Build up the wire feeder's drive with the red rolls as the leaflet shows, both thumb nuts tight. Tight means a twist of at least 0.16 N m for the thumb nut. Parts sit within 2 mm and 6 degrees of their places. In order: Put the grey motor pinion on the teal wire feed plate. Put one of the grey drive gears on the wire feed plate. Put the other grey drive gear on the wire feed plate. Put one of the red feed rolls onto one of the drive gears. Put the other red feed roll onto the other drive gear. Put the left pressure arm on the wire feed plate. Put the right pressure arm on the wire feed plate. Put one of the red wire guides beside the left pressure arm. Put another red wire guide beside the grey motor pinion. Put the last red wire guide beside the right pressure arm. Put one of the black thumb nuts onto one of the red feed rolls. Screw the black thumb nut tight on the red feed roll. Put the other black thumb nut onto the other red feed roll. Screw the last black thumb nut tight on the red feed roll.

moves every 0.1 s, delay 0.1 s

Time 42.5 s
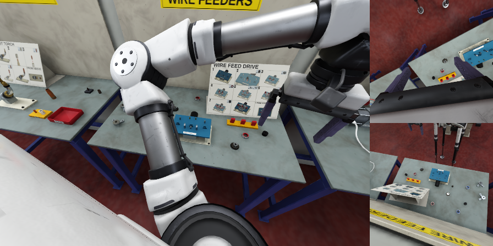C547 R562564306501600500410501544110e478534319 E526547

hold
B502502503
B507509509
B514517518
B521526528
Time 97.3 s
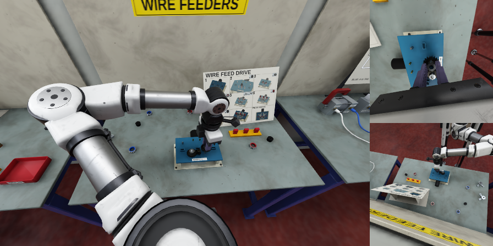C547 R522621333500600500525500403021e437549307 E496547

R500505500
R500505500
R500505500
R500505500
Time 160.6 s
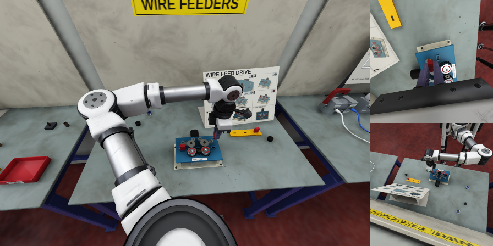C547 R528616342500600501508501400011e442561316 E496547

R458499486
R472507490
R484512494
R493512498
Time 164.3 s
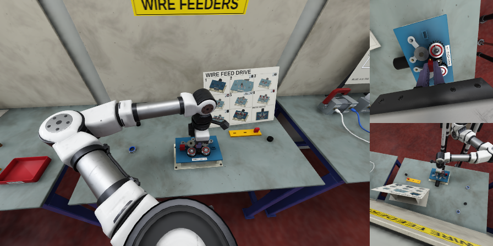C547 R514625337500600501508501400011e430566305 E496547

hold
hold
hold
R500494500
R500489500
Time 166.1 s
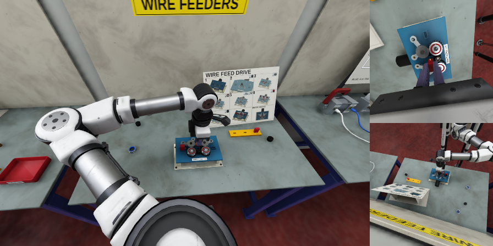C547 R514621337500600501509500400011e430564305 E496547

R500506500
R500506499
R500506499
R500506500
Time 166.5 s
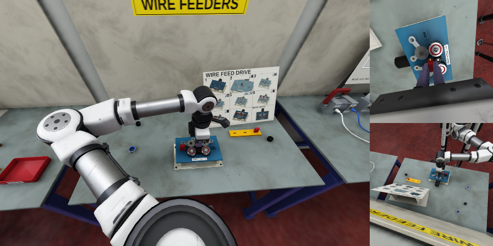C547 R514623337500600500508500400011e430565305 E496547

R500506500
R501506500
R500505500
R500505500
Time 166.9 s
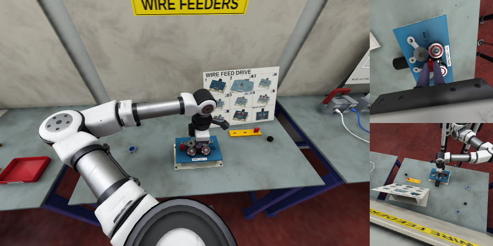C547 R514625337500600500508500400011e430566305 E496547

R500507500
R500507500
R500507500
R500509500
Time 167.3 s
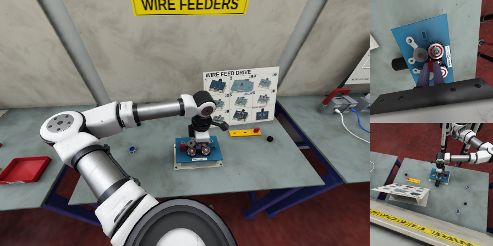C547 R514627337500600501508501400011e430567306 E496547

R500511500
R501513500
R500501501
hold
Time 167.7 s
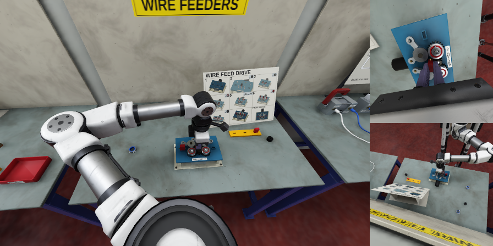C546 R514627337500600501508501400011e430567306 E496547

hold
hold
hold
hold
R501499500
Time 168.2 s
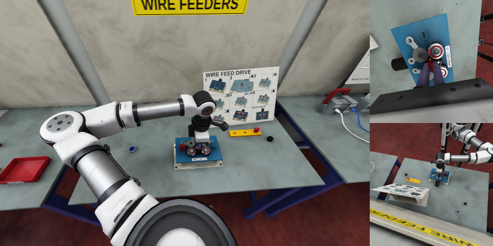C547 R514627337500600500508500400011e430567305 E496547

hold
R501498500
hold
hold
R500500500
hold
hold
hold
R500500500500500500521
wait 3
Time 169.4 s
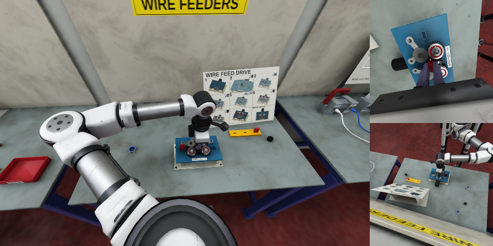C547 R514627337500600500508500400025e430567305 E496547

hold
hold
R500497500
R501489500
R504479502
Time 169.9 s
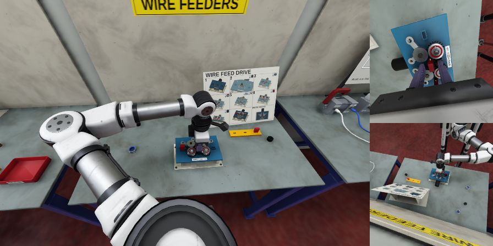C547 R514626337500600500508500400032e430566305 E496547

R513471506
R526473512
R544488520
R558503526
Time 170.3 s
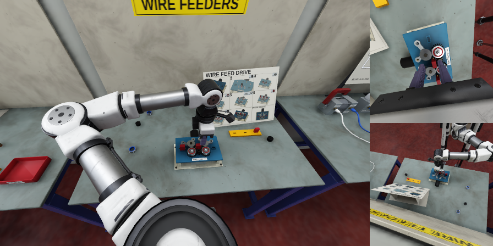C547 R522616340500600500508500400032e439561313 E496547

R564511528
R564511529
R564511528
R564511529
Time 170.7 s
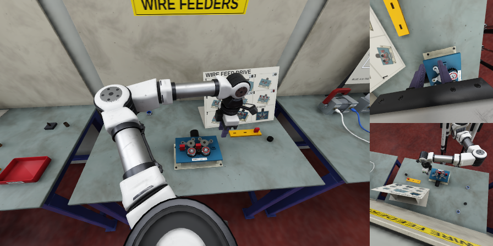C547 R547619352500600500508500400032e464561330 E496547

R564511529
R564511529
R565511529
R561512528
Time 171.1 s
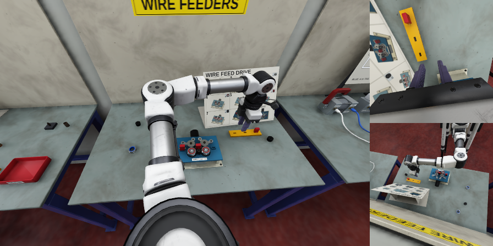C547 R573624364500600499508499400032e492565337 E496547

R553513524
R542514519
R528515513
R515515508
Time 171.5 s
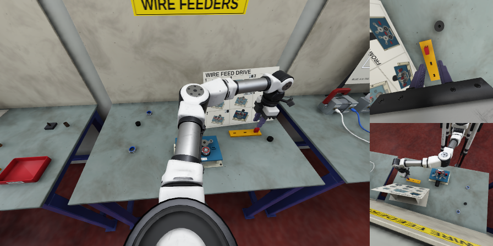C547 R594629372500600499508499400032e513569337 E496547

R506512504501499500500
R502508502
hold
hold
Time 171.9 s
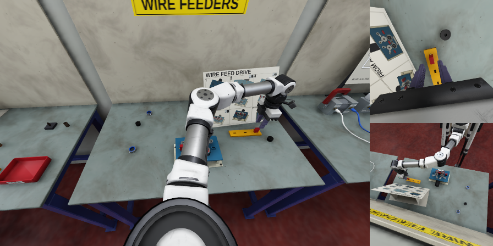C547 R596633374500600500509500400032e515571337 E496547

hold
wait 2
R500506499500501500500
R499512499
R499517499
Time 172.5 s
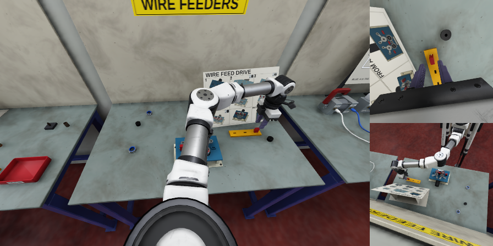C547 R596635374500600500508500400032e515572337 E496547

R499518500
R500515500
R500511500
R500506500
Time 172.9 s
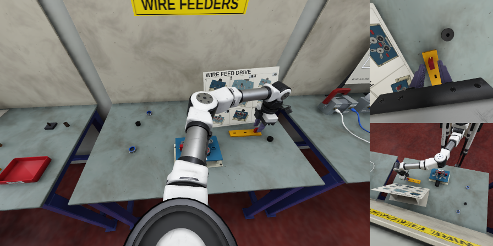C547 R596641374500600500508500400032e515575337 E496547

hold
hold
hold
R500500500501501500468
hold
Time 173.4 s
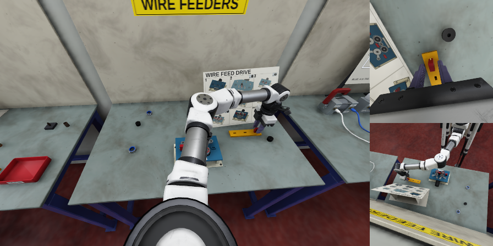C547 R596642374500600500508500400032e514575337 E496547

R500500500500500500500
R500500500
hold
hold
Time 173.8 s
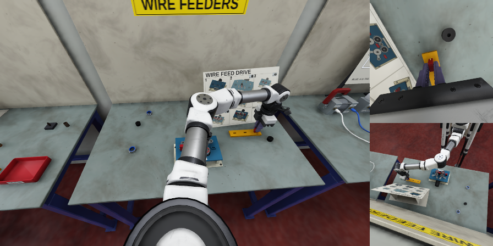C547 R596642374500600500507500400011e514575337 E496547

hold
hold
R500495494
R499489487
R494478476
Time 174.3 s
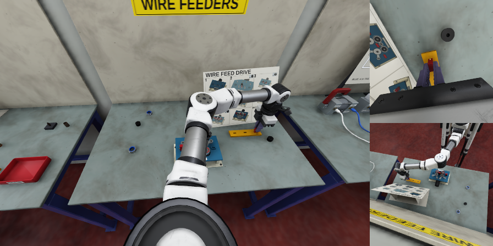C547 R596641372500600502508502400011e513574337 E496547

R486469463
R470466462e458483501
R455471465
R443476470
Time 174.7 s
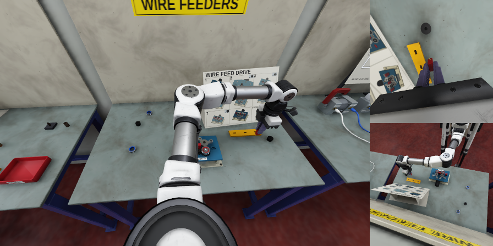C547 R585628358500600501507501400011e497566338 E496547

R437479474499499500500
R434482477
R434483477
R434483477
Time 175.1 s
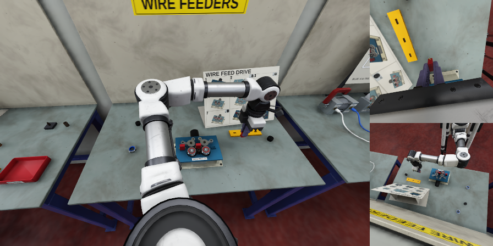C547 R560620348501600501508501400011e471561332 E496547

R435484478
R442491481e446500471
R452499484
R469509489
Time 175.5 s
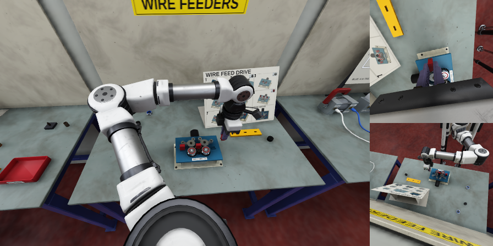C547 R536616340501600501508501400011e448560320 E496547

R483515494
R493514497
R497509499
R500504500
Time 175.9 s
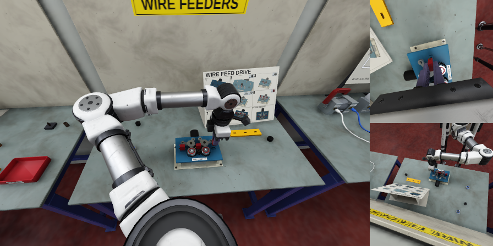C547 R532621338500600501508501400011e444563318 E496547

hold
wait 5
R500501500
R499501500499500500500
R499503500
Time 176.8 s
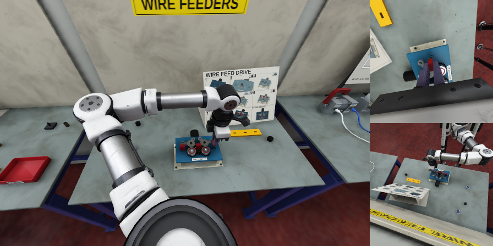C547 R532622338500600501508501400011e444563318 E496547

R499504500
R500505500
R500505500
R500506500
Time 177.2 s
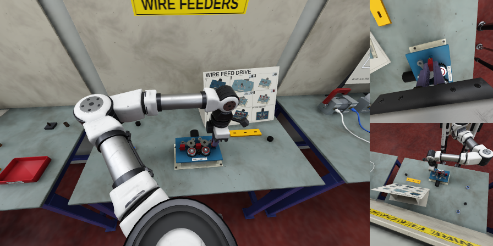C547 R531624338500600500508500400011e444564318 E496547

R500506500
R500505500
R500506500
R500506500
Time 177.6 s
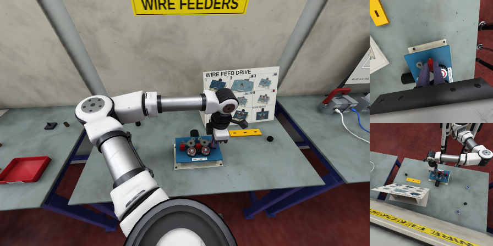C547 R531626338500600500508500400011e444565318 E496547

R500506500
R500509500
R500511500
R499512500
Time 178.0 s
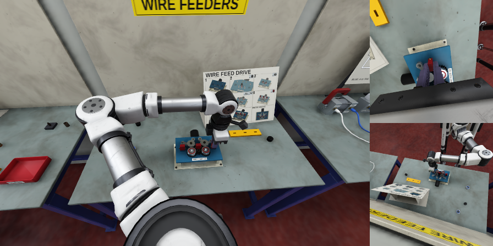C547 R532627339500600500508500400011e444565319 E496547

R500501501500500500500
hold
hold
hold
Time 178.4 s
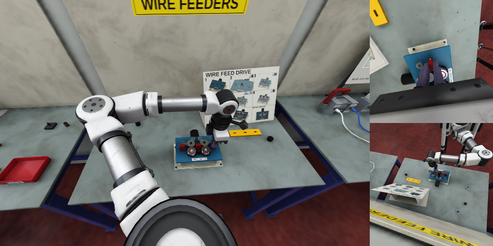C547 R532626338500600500508500400011e444565318 E496547

hold
hold
R499500500
R499499500
R499498500
hold
hold
R500500500500500500500
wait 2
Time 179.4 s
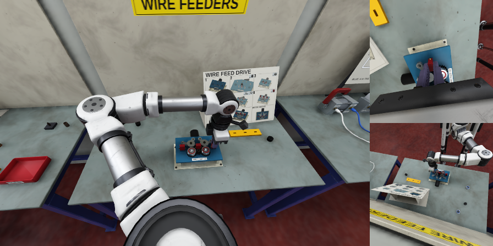C547 R532626338500600500508500400011e444565319 E496547

hold
R500500500
hold
hold
hold
R500500500500500500533
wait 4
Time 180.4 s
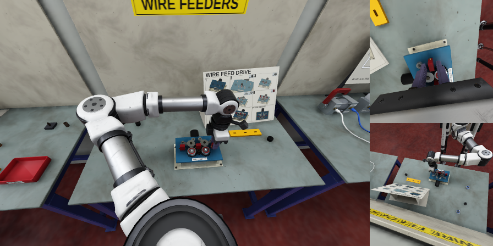C547 R532626338500600500508500400039e444565319 E496547

hold
R500498500
R500491500
R497483501
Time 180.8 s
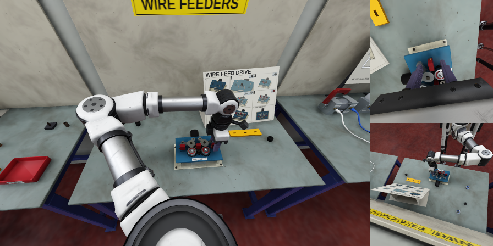C547 R532625338500600500508500400044e444564318 E496547

R490473505500499499500
R481471510500498499500
R464484519500497500500
R450501526500496500500
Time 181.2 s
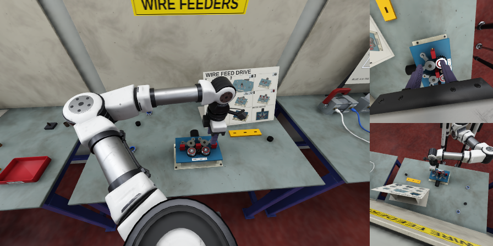C547 R523615342500600500510500401044e439560313 E496547

R443510529500496500500
R442511529500496500500
R442511529500496501500
R442512530500496501500
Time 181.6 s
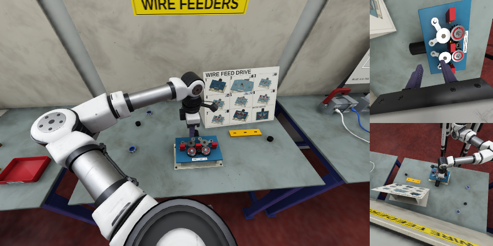C547 R500620354501600500516500401044e427565301 E496547

R443512530500496500500
R442512530500496500500
R442511530501496500500
R442511530501495501500
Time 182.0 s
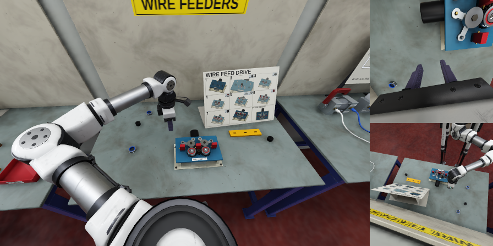C547 R476624366501600500522500402044e422568294 E496547

R442511530500495501500
R443511530500496501500
R443511530501496500500
R444511530501496500500
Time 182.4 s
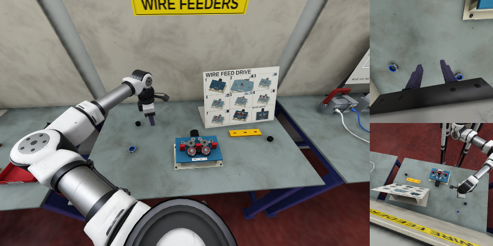C547 R451629378501600500528499404044e421571293 E496547

R451512526501497501500
R461514521500497501500
R474515515
R485514509
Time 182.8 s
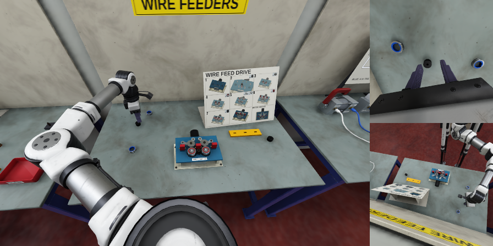C547 R434635386501600499532499405044e424574297 E496547

R495511504
R499507502
hold
R500501500
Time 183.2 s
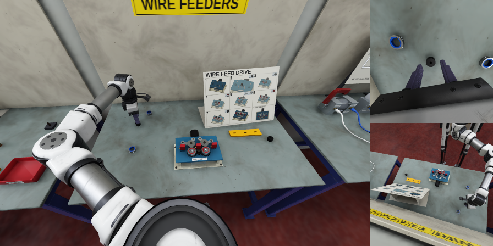C547 R433638387501600499532499405044e424576298 E496547

hold
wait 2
R499505501
R497510501501500500500
R496513501
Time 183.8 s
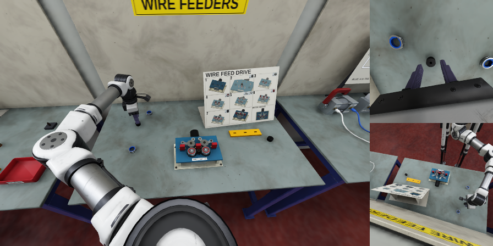C547 R432639387500600500532500405044e424577298 E496547

R497513500
R499512500
R499509500500500501500
R499505501
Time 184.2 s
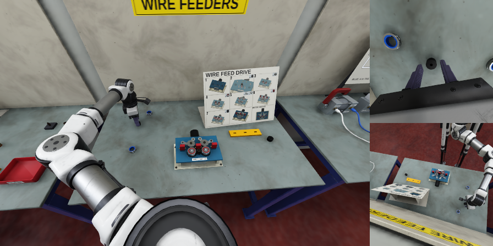C547 R431645387500600500532500405044e424579298 E496547

R500502500
R500501500
hold
hold
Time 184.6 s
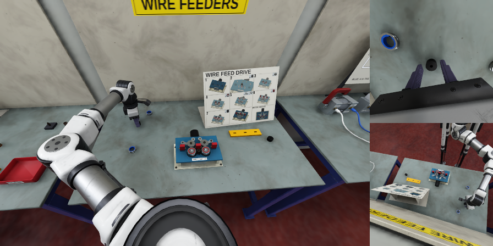C547 R431646387500600500532501405044e424580298 E496547

hold
R500500500500500500460
R500500500500500500460e500504500
R500500500500500500460
R500500500500500500463
hold
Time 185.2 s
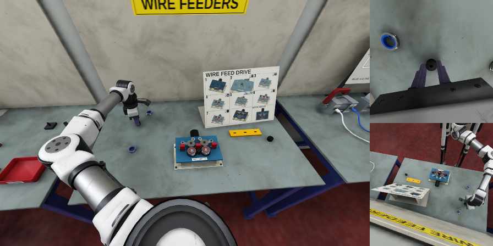C547 R431645387500600500532501405026e424580298 E496547

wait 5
R500492500
R502484499500497500500
R508473494500487500500
R517468487500474499500
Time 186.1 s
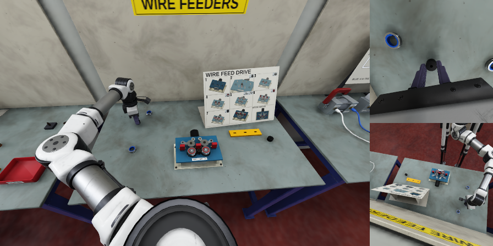C547 R433639387499600501539501408026e423577297 E496547

R530468477500461499500
R541472469500452499500
R547474465500448499500
R548474464499447499500
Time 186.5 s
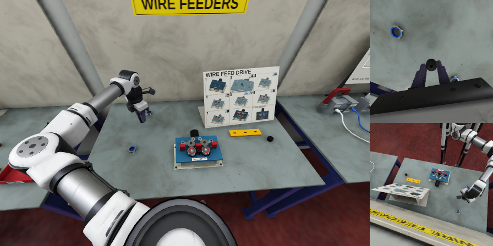C547 R448627376500600501586501448026e420570290 E496547

R548476464499447499500
R549479463499447499500e498483491
R550483462500447499500e499485493
R550486462499447499500
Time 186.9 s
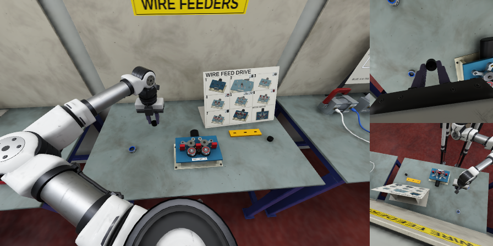C547 R468618361500600501598500521026e418563286 E496547

R551490462499447499500
R552494462499447499500
R553498461500447499500
R551500462500448499500
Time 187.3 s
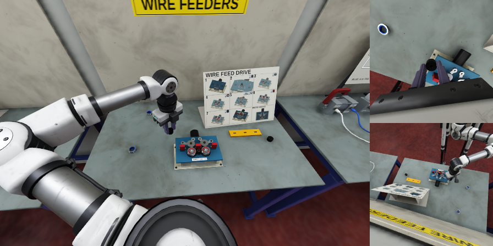C547 R489615346500600501558499582026e421554286 E496547

R546502466499453499500
R539503472499461499500
R528506479499473499500
R519508486500484499500
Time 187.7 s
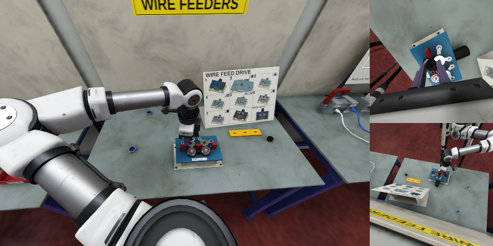C547 R505617334500600501506499600026e427545291 E496547

R510508493500493499500
R504506497
hold
R501501500500500500500
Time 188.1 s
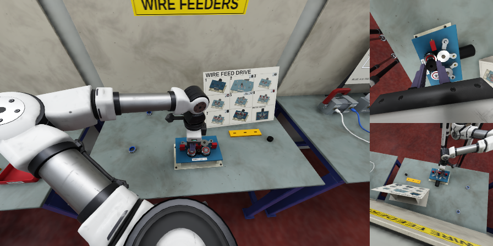C547 R508619332501600501500499600026e428545293 E496547

hold
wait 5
R499501499
R499503499
R499505499499500500500
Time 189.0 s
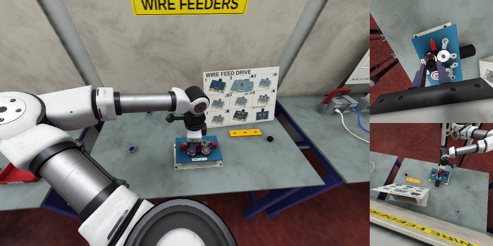C547 R507620332501600501500499600026e428545293 E496547

R500506499e500506503
R500506500
R500506500
R500505500
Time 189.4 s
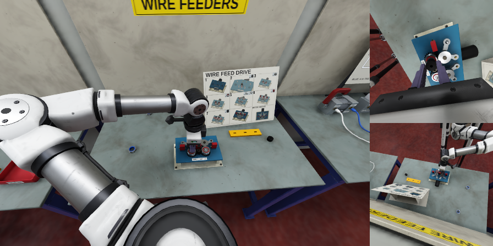C547 R507622332501600500499500600026e428547293 E496547

R500504500
hold
hold
R500501500500524500500
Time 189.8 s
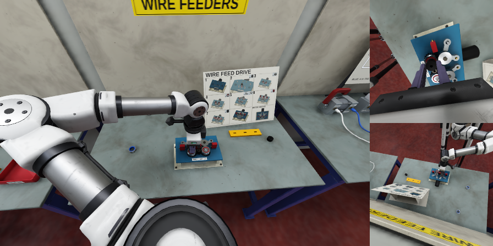C547 R507623332501600500500500600026e428547294 E496547

R500501500500549500500
R500501500500562500500
R500501500500563500500
R500501500500563500500e496520504
